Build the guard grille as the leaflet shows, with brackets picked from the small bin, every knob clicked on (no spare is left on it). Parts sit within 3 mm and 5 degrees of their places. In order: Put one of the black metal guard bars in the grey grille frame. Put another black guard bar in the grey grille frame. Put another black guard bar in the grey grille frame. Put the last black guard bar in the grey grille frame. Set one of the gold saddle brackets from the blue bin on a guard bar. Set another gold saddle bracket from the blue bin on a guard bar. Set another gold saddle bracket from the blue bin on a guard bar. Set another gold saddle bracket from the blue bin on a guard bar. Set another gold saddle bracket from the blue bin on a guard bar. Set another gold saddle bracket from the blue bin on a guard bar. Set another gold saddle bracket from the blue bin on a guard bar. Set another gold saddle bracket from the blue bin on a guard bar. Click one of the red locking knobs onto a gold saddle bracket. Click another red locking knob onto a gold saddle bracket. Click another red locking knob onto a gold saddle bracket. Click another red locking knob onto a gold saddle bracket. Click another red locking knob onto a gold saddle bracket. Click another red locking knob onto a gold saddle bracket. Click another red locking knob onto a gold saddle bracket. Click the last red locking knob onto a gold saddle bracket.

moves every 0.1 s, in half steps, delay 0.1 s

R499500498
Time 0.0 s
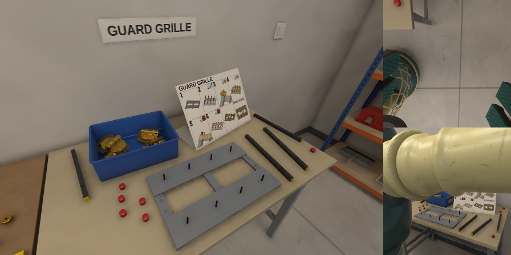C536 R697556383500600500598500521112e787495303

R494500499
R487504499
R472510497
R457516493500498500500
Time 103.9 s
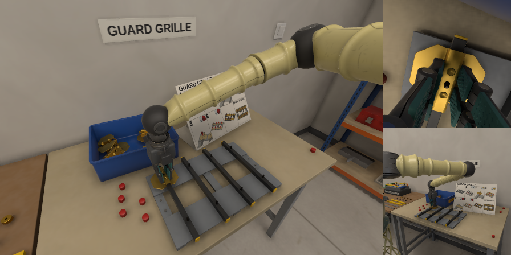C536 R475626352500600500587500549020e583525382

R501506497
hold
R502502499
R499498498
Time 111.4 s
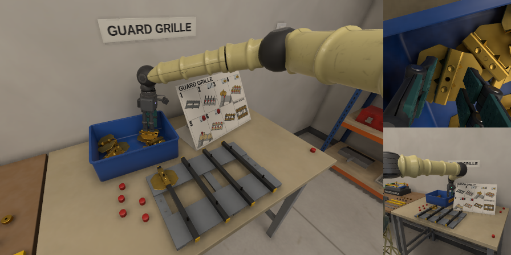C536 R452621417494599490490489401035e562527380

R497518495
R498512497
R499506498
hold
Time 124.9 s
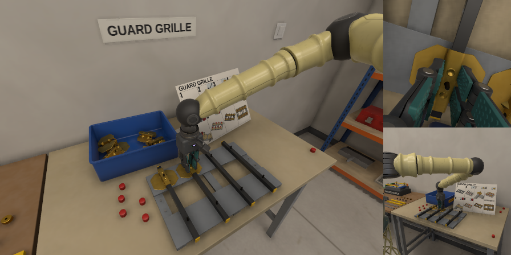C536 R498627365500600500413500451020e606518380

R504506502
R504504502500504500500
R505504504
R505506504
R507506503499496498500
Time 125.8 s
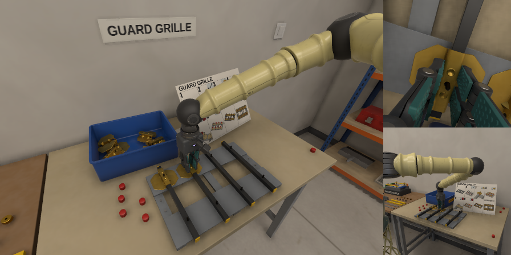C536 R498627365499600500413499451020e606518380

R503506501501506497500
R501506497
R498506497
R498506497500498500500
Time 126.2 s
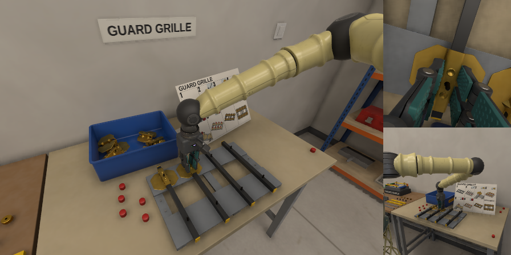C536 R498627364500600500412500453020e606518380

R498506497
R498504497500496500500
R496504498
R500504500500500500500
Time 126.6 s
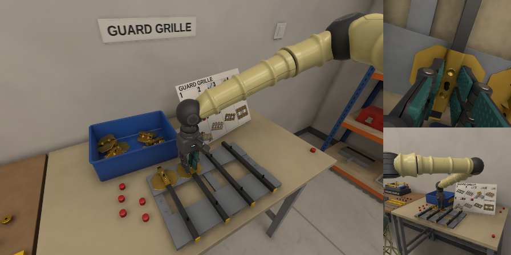C536 R498627364500600500413500451020e606518380

hold
R499504498500498500500
R499504498500494500500
R500504500500494500500
R498504501500500500500
R500504500500502500500
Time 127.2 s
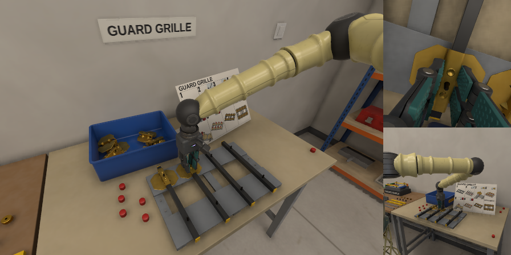C536 R498627364500600500413500450020e606518380

R501504502
R501504502500504500500
hold
R503504501500498500500
R503506501500492500500
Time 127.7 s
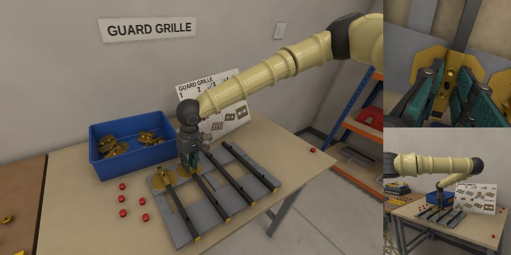C536 R498627365500600500413500451020e606518380

R503504501
R503506501500498500500
R503506498
R503504498
hold
R502506496
hold
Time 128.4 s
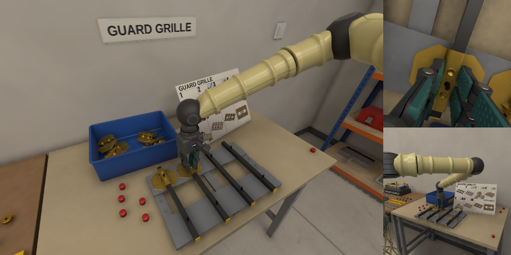C536 R498627364500600500413500450020e606518380

R501504494
R499504496
hold
R499506498
R497504499
hold
R498504501
R499504503
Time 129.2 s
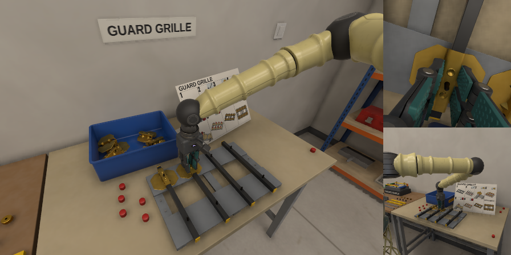C536 R498627364500600500414500450020e606518380

R501504504500502500500
hold
R502506503500504500500
R504504502
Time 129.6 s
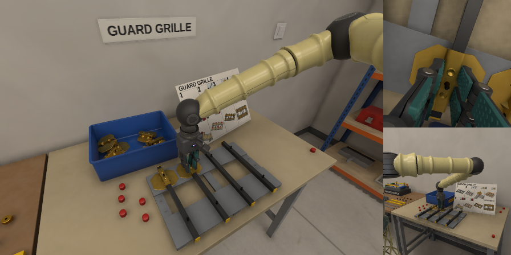C536 R498627365500600500413500451020e606518380

R504504502500500500500
R506504501500494500500
R504506499500492500500
R504506499499498498500
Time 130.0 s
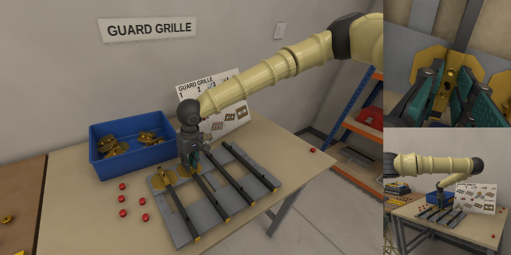C536 R498627365500600500413500450020e606518380

R505504497
hold
R504506495
hold
R504504495
R501504494
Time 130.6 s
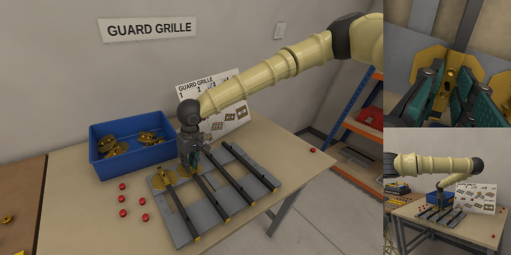C536 R498627364500600500413500450020e606518380

R500506493
R498506494
R498504497
R497504495
R495504496
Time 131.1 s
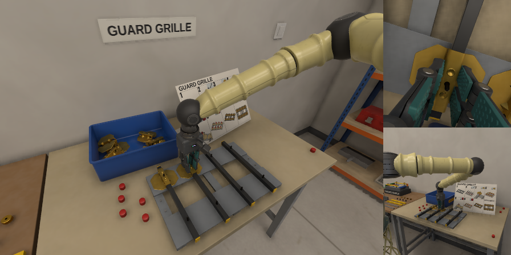C536 R498627364500600500414500450020e606518380

R494504499500500500500
R496504501500504500500
R497504502
R495504503500500500500
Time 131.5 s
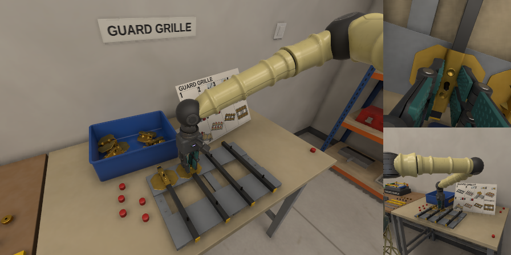C536 R498627364500600500413500451020e605518380

R495504503500496500500
R498504504500494500500
R499504506500498500500
R499504506500502500500
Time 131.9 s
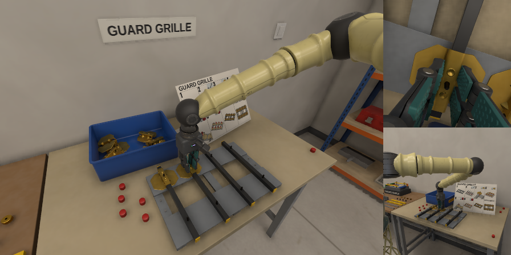C536 R498627364500600500414500450020e605518380

hold
R501504504500502500500
R503504505500504500500
R502504503500502500500
R499504503500496500500
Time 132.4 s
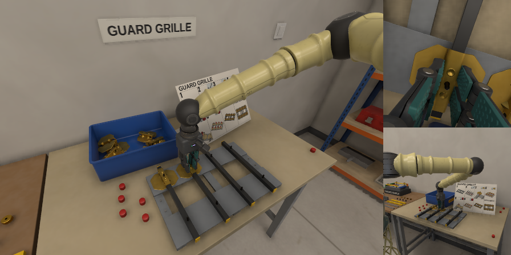C536 R498627365500600500413500451020e606518380

R501504502500492500500
R502504503500496500500
R501504502500500500500
hold
R503506501
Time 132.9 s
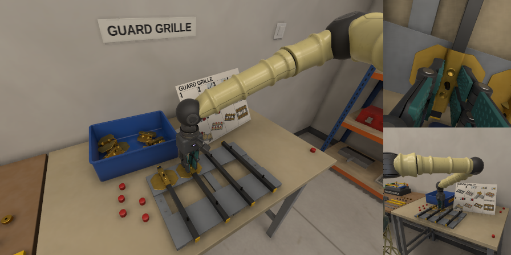C536 R498627365500600500413500450020e606518380

R503506501500502500500
R502504499500504500500
R500504500500502500500
R503504501500496500500
R502504499500492500500
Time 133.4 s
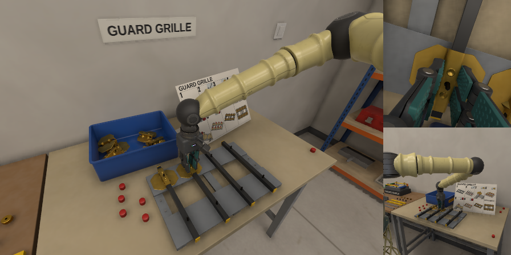C536 R498627365500600500413500451020e606518380

R500506500500496500500
R500504500500498500500
hold
R502504499
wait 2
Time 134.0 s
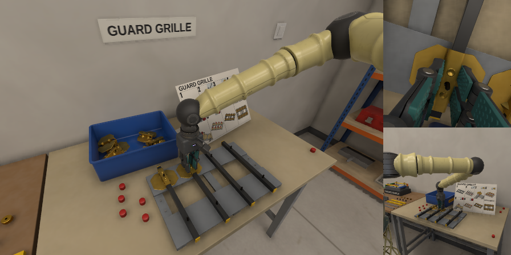C536 R498627364500600500413500450020e606518380

hold
hold
R503506498
R502504496
hold
R501506494
hold
R499504496
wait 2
R499504498
R498504501
hold
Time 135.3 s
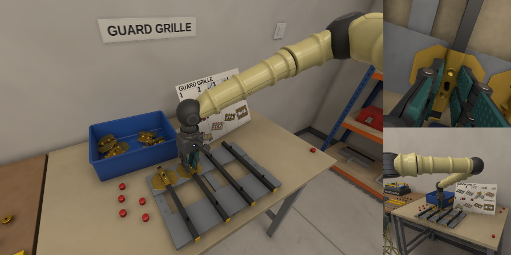C536 R498627364500600500414500450020e606518380

hold
R500500500500500500500
hold
hold
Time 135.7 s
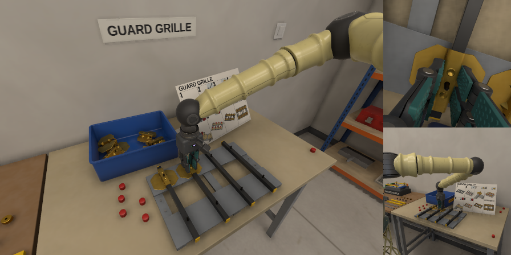C536 R498627364500600500414500450020e606518380

hold
hold
R499498498
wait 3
R500500500500500500516
hold
hold
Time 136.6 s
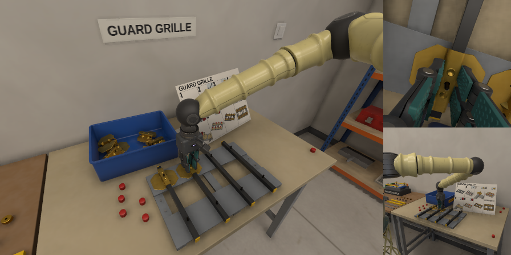C536 R498627365500600500414500450030e606518380

R501498497
hold
hold
R500494500
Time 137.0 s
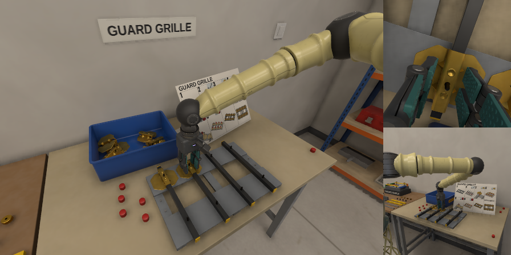C536 R498627364500600500414500450036e606518380

R498488501500500500505
R497474499
R499458498
R497440499
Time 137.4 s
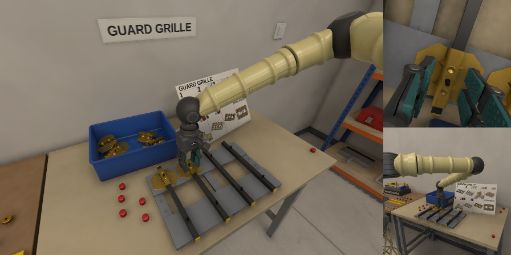C536 R498623365500600500414500450041e607516380

R495430503500498500500
R489422512502492499500
R483424518499488498500
R476434525499488498500
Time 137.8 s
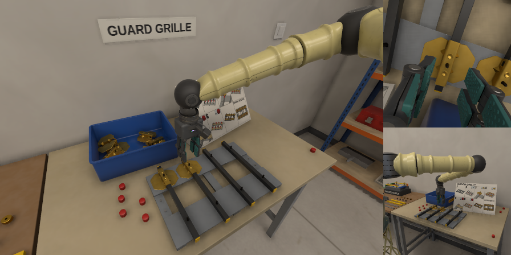C536 R496608366500600500416500446041e610513380

R468448531499488498503
R454468540500484500500
R445484548500482500496
R441492553500482500500
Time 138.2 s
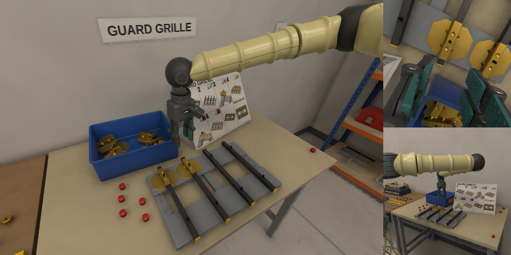C536 R487598376500600499423499436042e604512381

R439496557500482500500e442506507
R442498557500484500500
R445500558500484500500
R442498562501482502500
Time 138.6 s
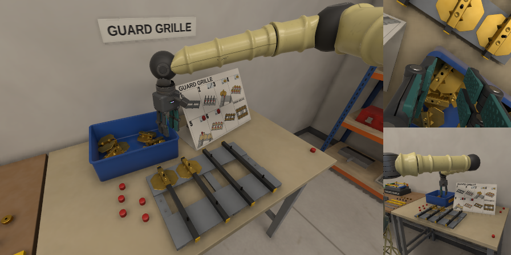C536 R476598387501600498431499428039e591513382

R441498563501482502500
R441498563503482501503
R442500562503482501503
R443502559501482502496e431512497
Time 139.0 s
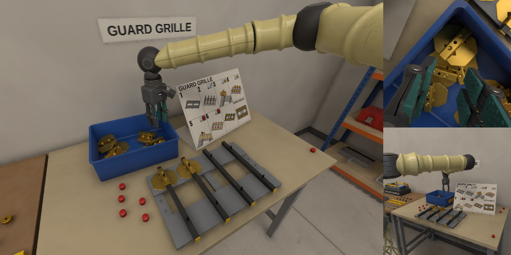C536 R463598401501600498441499419042e576513383

R444508556501484502500
R449528550503488501500
R458544542503490501500
R470558531501492502500
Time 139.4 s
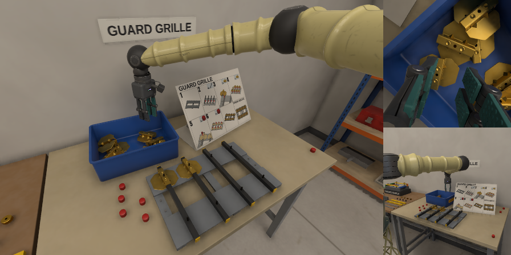C536 R450603414501600497451498413036e561516381

R479566526501494502500
R487562513
R492552503503500501503
R497534499
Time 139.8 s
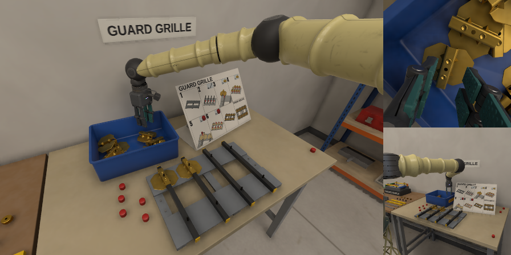C536 R447615418501600497454498411036e554522379

R502518499
R502508499500500500495
hold
hold
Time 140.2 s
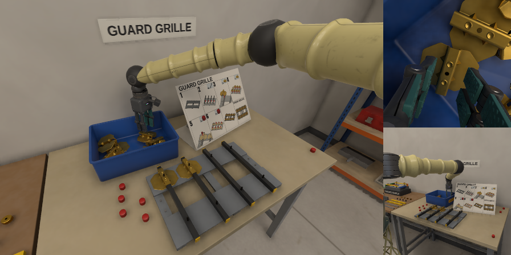C536 R447619418501600497454498411034e553523379

hold
hold
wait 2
R501500497
R499504496499500496503
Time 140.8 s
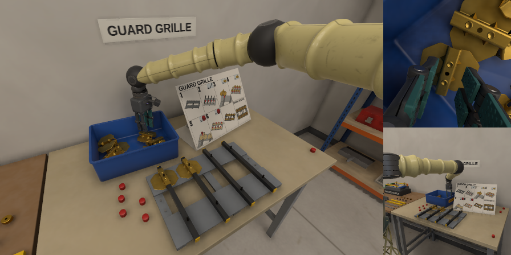C536 R447619418501600498454498411034e553523379

R499508496497498492503
R497512495495498489495
R499516496495500489500
R501520494495498492500
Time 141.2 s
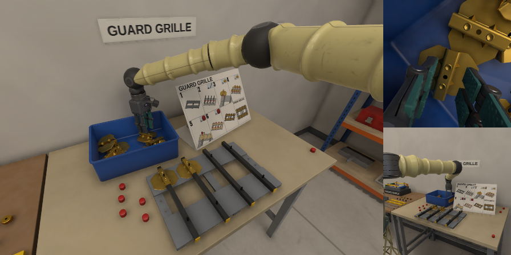C536 R446622417508600494454499411031e547524377

R505524497497498495500
R506524498
R502520496e501516497
R499514496
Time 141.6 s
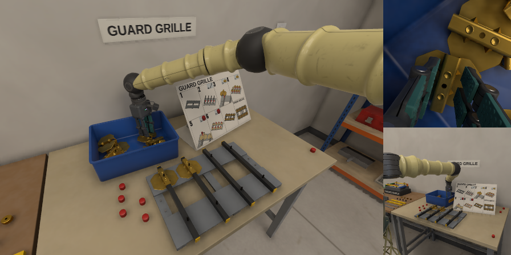C536 R447627417510599493455498411031e545528376

R502508496
R502504496
hold
hold
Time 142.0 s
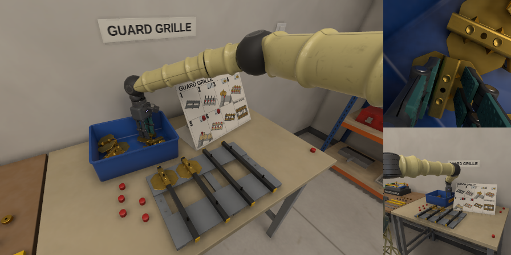C536 R448629416510599493455498411031e545528376

hold
hold
R499498498500500500469
hold
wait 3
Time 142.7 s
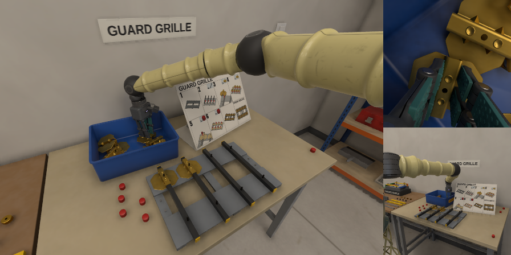C536 R447629416510599493455498411020e545528376

hold
R501492497
R502482496
R506466494
R509452489
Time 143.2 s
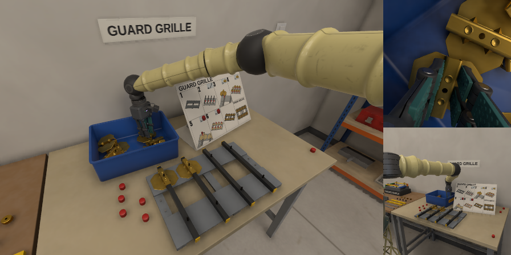C536 R448626416510599493455498411020e547526377

R509434485500502500500
R508418483
R506408487500506500500
R504408492500510500500
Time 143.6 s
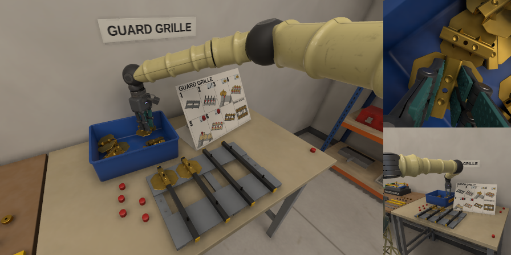C536 R450609413509599493453499412020e554519379

R514422488500512500500
R530444483503512501500
R549466473504514502500e570490512
R566482462501518502500
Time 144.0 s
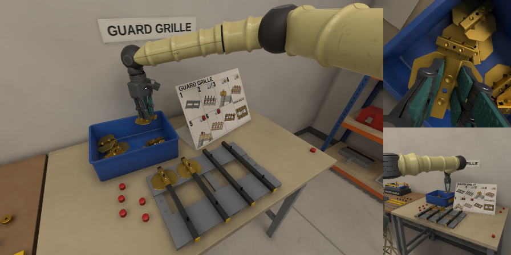C536 R456597409508600495445500417020e565513382

R576492459501518502500
R580494457501518502500
R581496456501518502500
R583498455501518502500
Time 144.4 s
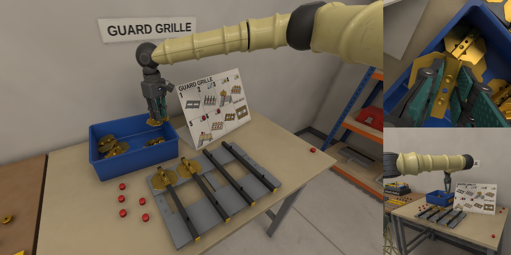C536 R471595401505600496435500424020e586512383

R581500456501518502500
R578500458501518502500e587506491
R578502458501518502500
R580502457501518502500
